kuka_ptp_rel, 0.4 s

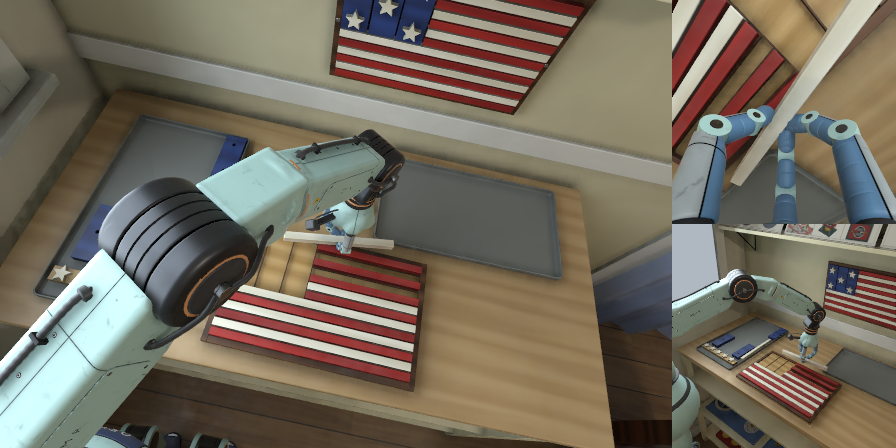R joints 34 57 62 5 64 -46, 523 -344 917, -6 9 -99, 98 17 -5, 10, tips 0 -19 147, 6 7 143, -8 7 143. Torso joints 320. Base. Camera 160 -308 1647, 47 -3 -88, 14 -99 10

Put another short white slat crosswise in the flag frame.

PTP_REL {A1 5.59, A2 5.02, A3 -8.33, A4 0.81, A5 4.08, A6 5.50}
GRIP(0.0)
SET_index({index_x 0.9, index_y 0.0, index_z -0.1})
